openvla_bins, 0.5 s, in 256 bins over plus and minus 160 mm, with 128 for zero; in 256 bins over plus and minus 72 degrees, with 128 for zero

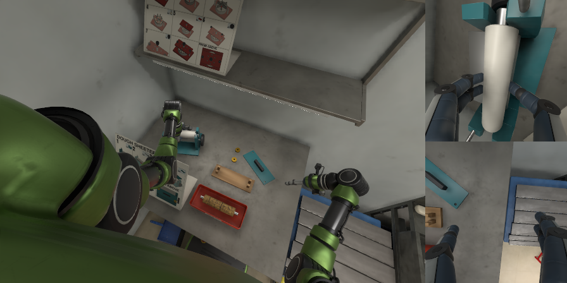R 427 214 818, 8 40 91, 96 22 -17, 126, tips 0 -75 146, 12 74 147, -12 74 147. L -188 -48 1052, 4 20 98, -11 98 -19, 37, tips 0 27 144, 12 -27 146, -12 -27 146. Base. Head 26 57. Camera 1834, 0 -54 -84

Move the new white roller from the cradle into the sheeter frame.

128 128 128 128 128 128 255 128 128 128 128 128 128 128 128 128 128 128 128 128 128 128 88 128 158 140 128 101 138 128 100 138 128 128 128 128 128
